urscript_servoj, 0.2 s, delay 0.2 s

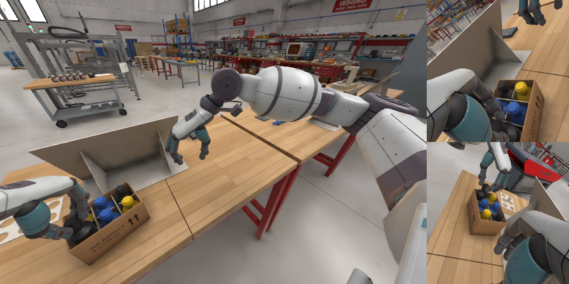R joints 115 70 -72 126 104 -65 -14, 571 -194 1035, 0 0 -100, 36 93 0, 54, tips 22 21 153, 30 95 154, 6 95 154. L joints 81 50 -36 139 64 -93 35, 555 127 1003, 0 1 -100, -83 56 0, 19, tips 22 -36 153, 30 -74 154, 5 -77 154. Torso joints 378. Base. Head -34 34. Camera 227 -50 1346, 68 -46 -57, -56 -83 0
servoj([2.0151, 1.2229, -1.2653, 2.2019, 1.8072, -1.1292, -0.2364]) # right
rq_move(140) # right
set_thumb([0.022, 0.021, 0.153]) # right
set_index([0.030, 0.095, 0.154]) # right
set_middle([0.006, 0.095, 0.154]) # right
servoj([1.4150, 0.8760, -0.6273, 2.4275, 1.1220, -1.6178, 0.6047]) # left
rq_move(213) # left
set_thumb([0.022, -0.036, 0.153]) # left
set_index([0.030, -0.074, 0.154]) # left
set_middle([0.005, -0.077, 0.154]) # left
set_torso([0.378])
set_base([0.000, 0.000, 0.0000])
set_head([-0.5988, 0.6017])

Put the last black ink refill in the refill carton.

rq_move(139) # right
servoj([1.3648, 0.8859, -0.6450, 2.4353, 1.0707, -1.5815, 0.5954]) # left
rq_move(244) # left
set_thumb([0.021, -0.051, 0.149]) # left
set_index([0.029, -0.068, 0.152]) # left
set_middle([0.006, -0.068, 0.150]) # left
